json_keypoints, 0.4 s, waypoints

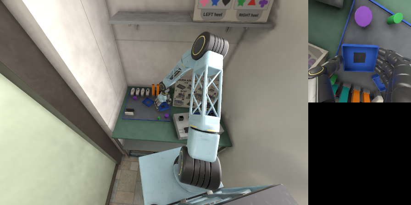R 679 -57 58, 0 2 -100, -10 99 2, 95, tips 0 -60 176, 30 58 178, 0 58 178, -30 58 178. Base. Camera 15 186 952, 62 -14 -77, -22 -98 0
{"arm": {"points": [679.2, -59.6, 178.4, 685.1, -114.7, 57.4, 673.6, -0.3, 59.4], "thumb": [0.0, -59.9, 175.9], "index": [30.3, 58.5, 178.0], "middle": [0.0, 58.3, 178.3], "ring": [-30.3, 58.3, 178.2]}, "base": [0.0, 0.0, 0.000]}

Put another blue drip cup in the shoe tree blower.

{"arm": {"points": [641.7, -96.6, 248.7, 629.9, -143.2, 127.9, 654.3, -46.4, 129.4], "thumb": [0.0, -46.9, 175.9], "index": [30.3, 51.5, 178.0], "middle": [0.0, 50.3, 178.3], "ring": [-30.3, 51.3, 178.2]}}
